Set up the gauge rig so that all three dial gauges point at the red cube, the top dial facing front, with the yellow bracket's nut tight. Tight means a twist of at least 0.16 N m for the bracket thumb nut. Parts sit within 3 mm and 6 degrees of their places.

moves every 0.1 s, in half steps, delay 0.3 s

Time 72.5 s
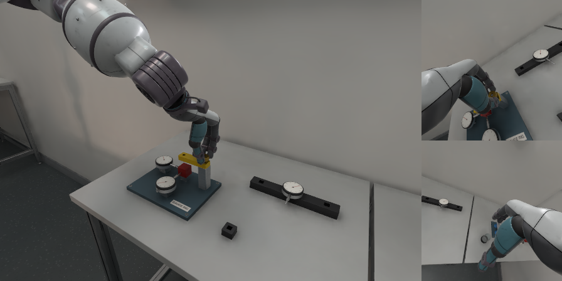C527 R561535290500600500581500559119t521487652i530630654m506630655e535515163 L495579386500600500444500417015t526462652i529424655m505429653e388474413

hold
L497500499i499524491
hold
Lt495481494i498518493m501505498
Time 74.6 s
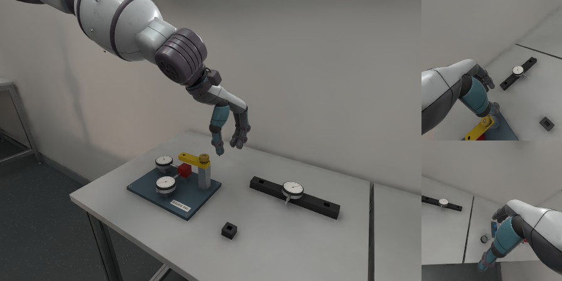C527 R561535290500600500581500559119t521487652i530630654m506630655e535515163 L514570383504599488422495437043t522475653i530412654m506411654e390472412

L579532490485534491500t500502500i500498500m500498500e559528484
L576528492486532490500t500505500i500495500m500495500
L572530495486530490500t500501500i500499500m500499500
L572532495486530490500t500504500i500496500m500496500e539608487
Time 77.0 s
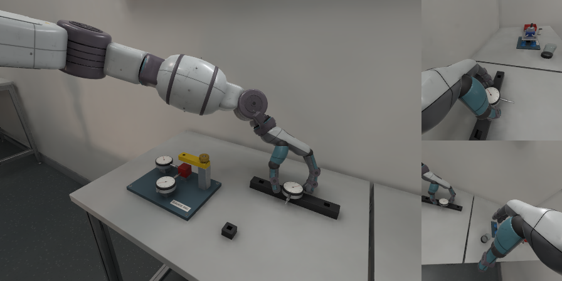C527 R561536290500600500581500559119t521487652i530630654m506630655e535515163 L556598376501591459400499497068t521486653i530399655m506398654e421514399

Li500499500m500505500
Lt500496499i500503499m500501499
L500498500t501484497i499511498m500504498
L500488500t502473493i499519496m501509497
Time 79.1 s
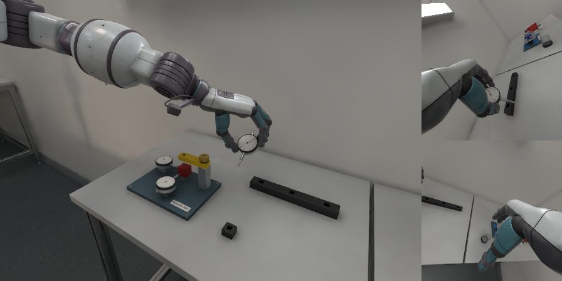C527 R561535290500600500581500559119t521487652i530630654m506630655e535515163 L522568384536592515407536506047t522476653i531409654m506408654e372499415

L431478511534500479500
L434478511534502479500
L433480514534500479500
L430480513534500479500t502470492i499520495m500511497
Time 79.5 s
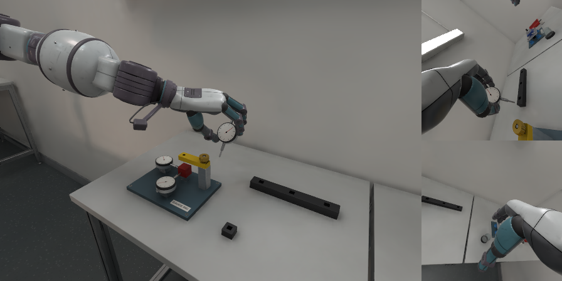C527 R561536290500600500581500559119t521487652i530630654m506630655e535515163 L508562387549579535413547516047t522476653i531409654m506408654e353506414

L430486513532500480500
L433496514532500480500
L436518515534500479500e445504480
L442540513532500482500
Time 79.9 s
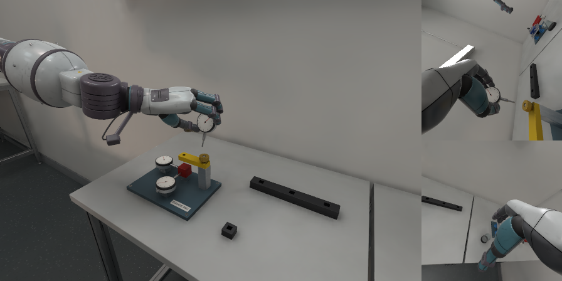C527 R561536290500600500581500559119t521487652i530630654m506630655e535515163 L493556390561560552421555529047t522476653i531409654m506408654e335509410

L463550509520500490500
L484550505507500496500
L498534501
L501520502
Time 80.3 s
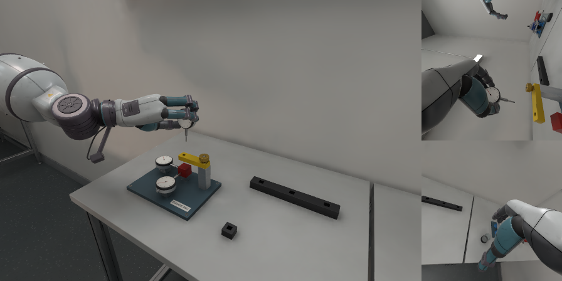C527 R561535289500600500581500559119t521487652i530630654m506630655e535515163 L480557393568537564430557542047t522476653i531409654m505408654e323510406

L502508499
hold
hold
hold
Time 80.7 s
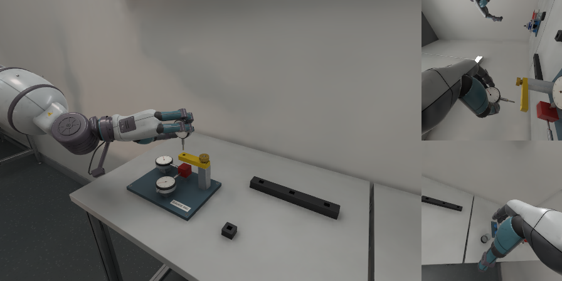C527 R561536290500600500581500559119t521487652i530630654m506630655e535515163 L478565394569534564431557544047t522476653i531409654m505408654e323513406

hold
L499502498504498500500
L500508496508496497500
L500512493508496497500
L500512496506496498500
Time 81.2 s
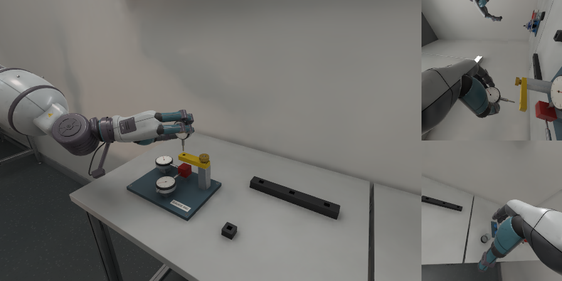C527 R561536290500600500581500559119t521487652i530630654m506630655e535515163 L478565393569534565431557544047t522476653i531409654m505408654e323513406

L499512498
L500512500
L500510500
L500510500t501470493
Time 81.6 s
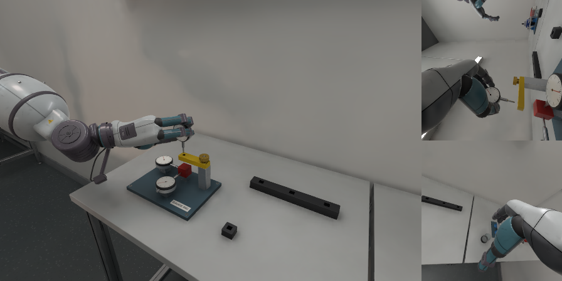C527 R561536290500600500581500559119t521487652i530630654m506630655e535515163 L478567393567529568430556545047t522476653i531409654m505408654e325516406

L499510498
L499510498
L500510500
L500510500
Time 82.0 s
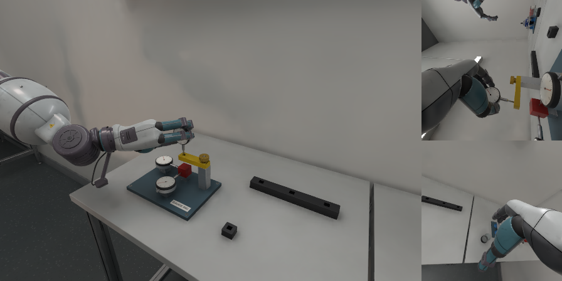C527 R561535290500600500581500559119t521487652i530630654m506630655e535515163 L478569393567529568430556545047t522476653i531410654m505408654e326517406

L500508500t501470493i499519496m501511497
L500508500
L500508500
L500508500
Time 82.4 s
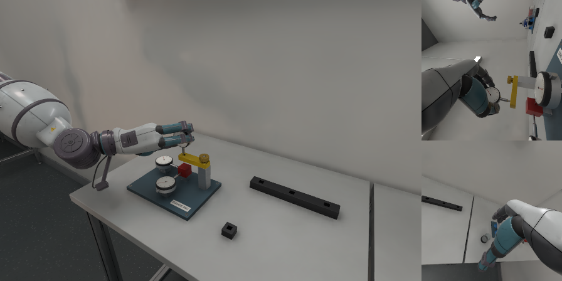C527 R561535290500600500581500559119t521487652i530630654m506630655e535515163 L478571393567529568430556545047t522476653i531410654m505408654e326518406

L500506500
L500508500t502471493i499518496
L500510500
L500512500t502472493
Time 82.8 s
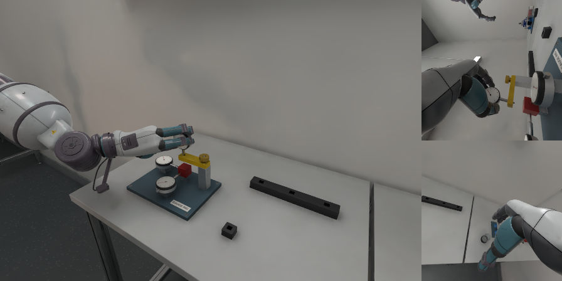C527 R561535290500600500581500559119t521487652i530630654m506630655e535515163 L478573393567529568430556545047t521476653i531410654m506408654e327519406

L498512501
L498510501e507500503
L498510501
L500510500
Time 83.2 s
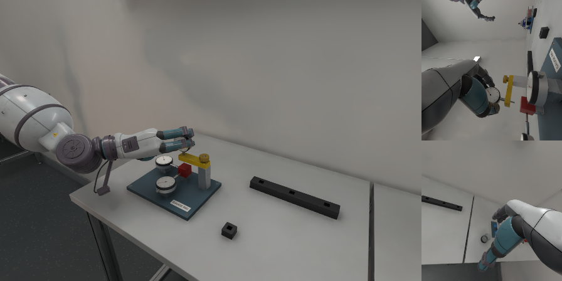C527 R561536290500600500581500559119t521487652i530630654m506630655e535515163 L478575393567529568430556545047t521476653i531410654m506408654e327520406

L498510501
L498510501
hold
hold
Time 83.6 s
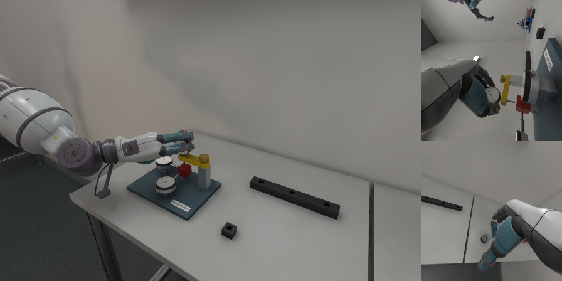C527 R561536290500600500581500559119t521487652i530630654m506630655e535515163 L478577393567529568430556545047t522476653i531410654m506408654e328521406

L500500500
hold
hold
hold
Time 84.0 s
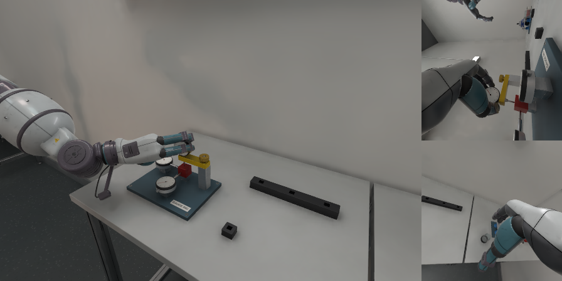C527 R561535289500600500581500559119t521487652i530630654m506630655e535515163 L478578393567529568430556545047t522476653i531410654m506408654e329521406

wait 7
Lt501483497i499511498m501507499
L499498503t500497500i500502500m500501500
Lt500501500i500499500m500499500
hold
Lt499500500m500499500
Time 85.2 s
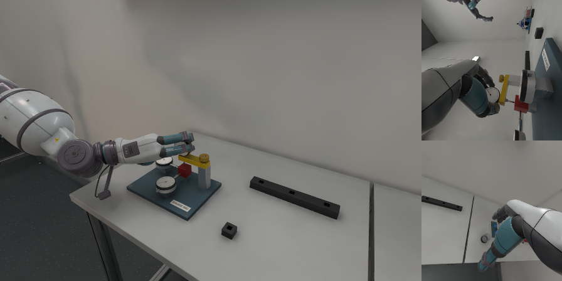C527 R561536289500600500581500559119t521487652i530630654m506630655e535515163 L478578393567529568430556545047t522476653i531409655m506408654e329521406

L499498498t499500500i500499500
L497498495t500503500i500496500m500496500
L493496493t500507500i500492500m500493500
L483492485t500510500i499491500m500492500
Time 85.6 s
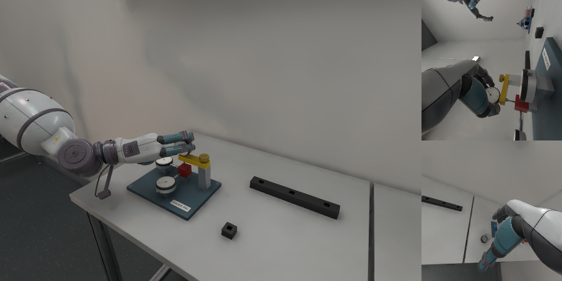C527 R561536290500600500581500559119t521487652i530630654m506630655e535515163 L478578393567529568430556545051t522478653i531407655m506406655e329521406

L475486476t500506500i499494500m500495500
L466472465t500502500i499498500m500498500
L461458461t500499500
L460442459
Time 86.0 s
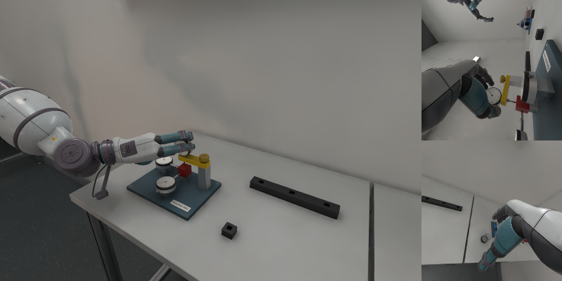C527 R561536290500600500581500559119t521487652i530630654m506630655e535515163 L476577391567529568430556545065t522485653i531400655m506399655e327520406

L464436461
L471442469
L477458479
L489478490
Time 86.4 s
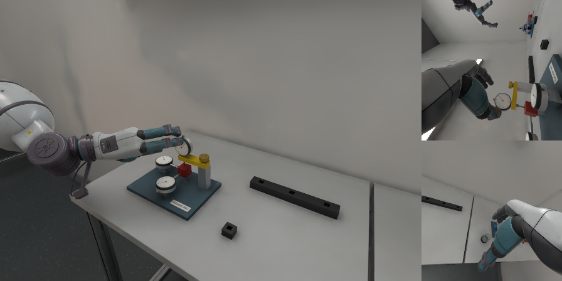C527 R561535290500600500581500559119t521487652i530630654m506630655e535515163 L468569383567529568430556545069t522487653i530398655m506398655e320515404

L498492497
hold
hold
hold
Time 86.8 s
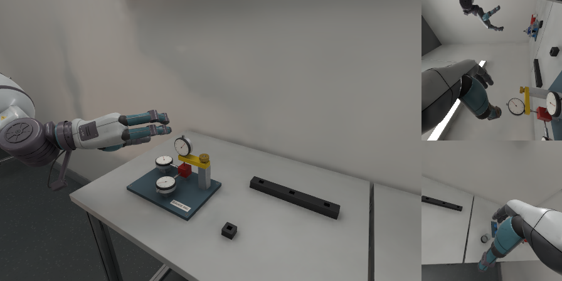C527 R561535289500600500581500559119t521487652i530630654m506630655e535515163 L463559378567529568430556544069t522487653i530398655m506398655e315510403

hold
hold
hold
hold
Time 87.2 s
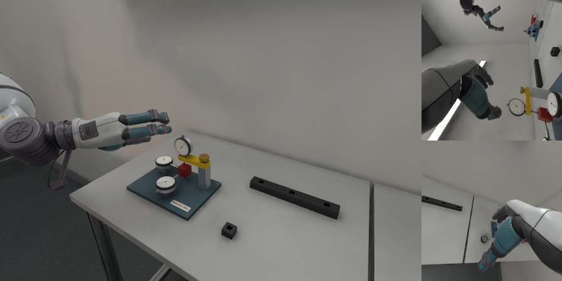C527 R561536290500600500581500559119t521487652i530630654m506630655e535515163 L464559378567529568430556545069t522487653i530398655m506398655e315511403

hold
hold
hold
hold
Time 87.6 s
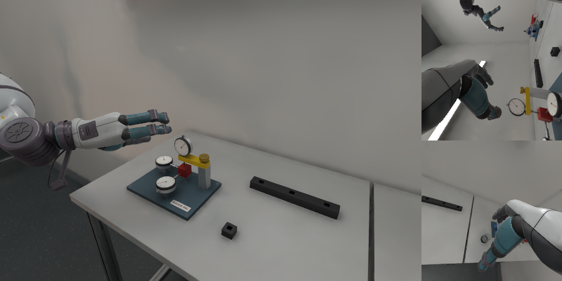C527 R561535290500600500581500559119t521487652i530630654m506630655e535515163 L464559378567529568430556545069t522487653i530398655m506398655e315511403

hold
hold
hold
hold
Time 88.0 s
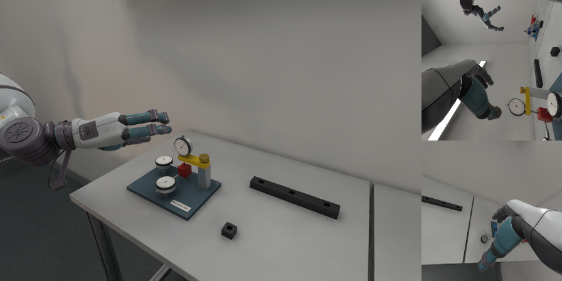C527 R561535290500600500581500559119t521487652i530630654m506630655e535515163 L464559378567529568430556545069t522487653i530398655m506398655e315511403

done
